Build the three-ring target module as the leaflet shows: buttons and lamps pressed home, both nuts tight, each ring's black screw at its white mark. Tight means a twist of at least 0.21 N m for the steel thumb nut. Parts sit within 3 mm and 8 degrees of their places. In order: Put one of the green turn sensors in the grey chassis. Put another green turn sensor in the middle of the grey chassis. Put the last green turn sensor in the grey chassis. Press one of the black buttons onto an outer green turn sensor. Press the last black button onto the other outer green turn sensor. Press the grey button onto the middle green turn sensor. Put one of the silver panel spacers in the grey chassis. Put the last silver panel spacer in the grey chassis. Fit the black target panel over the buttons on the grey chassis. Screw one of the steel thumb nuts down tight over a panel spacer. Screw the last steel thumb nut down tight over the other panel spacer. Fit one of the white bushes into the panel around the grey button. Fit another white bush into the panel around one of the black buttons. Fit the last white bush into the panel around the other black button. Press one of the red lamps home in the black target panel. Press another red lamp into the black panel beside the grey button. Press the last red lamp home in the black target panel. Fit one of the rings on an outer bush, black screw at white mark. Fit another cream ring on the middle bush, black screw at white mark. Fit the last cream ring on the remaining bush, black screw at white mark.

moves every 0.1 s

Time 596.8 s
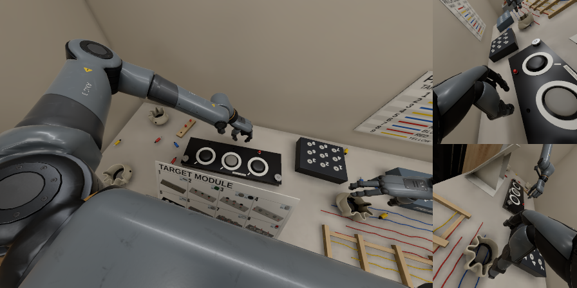C557 R634634275496600499408497540096t517487622i529602625m506607625r487540567e623539210 L524643347500600497400500498018t517477623i526430625m506456574r487460567e429548326 E517557

L460501519500498501500
L460502519500498501500e477498491
Re500500500 L459502519
L459500519500499500500
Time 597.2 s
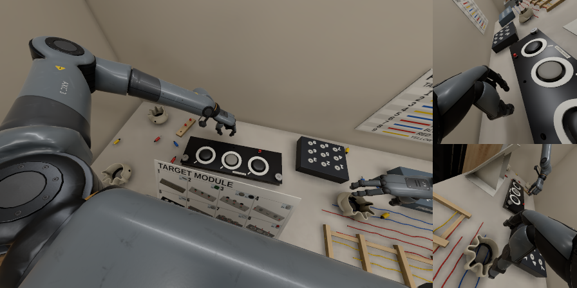C557 R634633275496600499408497540096t517487622i529602625m506607625r487540567e622538209 L506642355500600498400499496018t517477623i526430625m506456574r487460567e417546322 E517557

L459499520500498500500
L459501518
L460499519500499501500
L460499520500498501500
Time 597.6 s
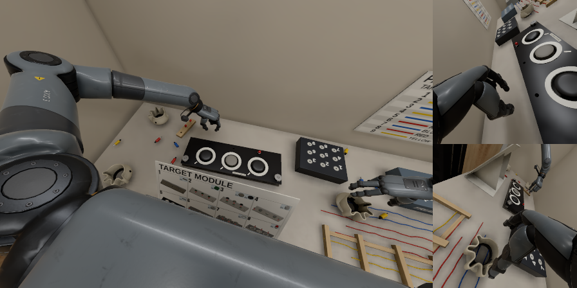C557 R634634275496600499408497540096t517487622i529602625m506607625r487540567e623539209 L488643364500600498400499493018t517477623i526430625m506456574r487460567e407549317 E517557

L460499520
L459500519500499500500e489502492
L458500519500498500500
L459501519
